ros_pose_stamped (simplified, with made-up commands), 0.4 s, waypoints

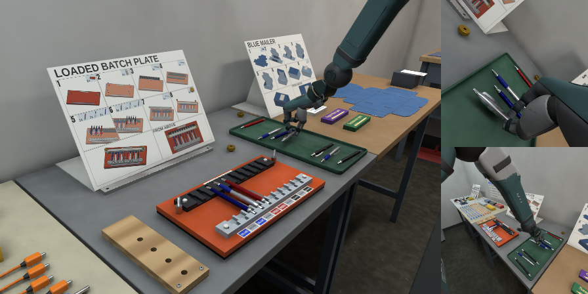R -24 -576 38, -12 0 -99, 0 -100 0, 0, tips 15 37 124, 17 57 126, 6 45 65. Base. Camera 930 -78 460, -69 -58 -42, -66 75 5
pose: {position: {x: -0.0243, y: -0.5755, z: 0.0383}, orientation: {x: 0.998, y: 0.002, z: -0.063, w: 0.001}}
gripper: {position: 0.0000}
thumb: {thumb_x: 0.0153, thumb_y: 0.0372, thumb_z: 0.1242}
index: {index_x: 0.0166, index_y: 0.0574, index_z: 0.1259}
middle: {middle_x: 0.0063, middle_y: 0.0447, middle_z: 0.0649}
base: {forward: 0.0000, left: 0.0000, turn_left: 0.000}

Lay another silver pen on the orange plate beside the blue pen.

pose: {position: {x: -0.0203, y: -0.5748, z: 0.0611}, orientation: {x: 0.998, y: 0.007, z: -0.063, w: -0.003}}
thumb: {thumb_x: 0.0160, thumb_y: 0.0429, thumb_z: 0.1227}
index: {index_x: 0.0176, index_y: 0.0492, index_z: 0.1233}
middle: {middle_x: 0.0063, middle_y: 0.0448, middle_z: 0.0645}
base: {forward: -0.0001, left: 0.0000, turn_left: -0.001}
